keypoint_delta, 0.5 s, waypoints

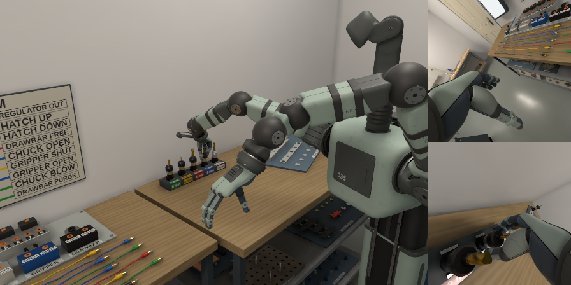R -64 635 1544, 1 100 -1, 37 0 93, 42, tips 12 12 105, 20 66 105, 6 67 105, -9 34 56. L 17 424 687, 0 100 0, 91 0 42, 81, tips 13 10 103, 18 -89 104, 3 -89 105, -11 -90 102. Base. Camera 1579, -1 35 94, 100 3 0

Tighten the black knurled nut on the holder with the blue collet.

R500500500516500509485500491t500507500i500493500m500493500r500500500 L500500501 B500500500
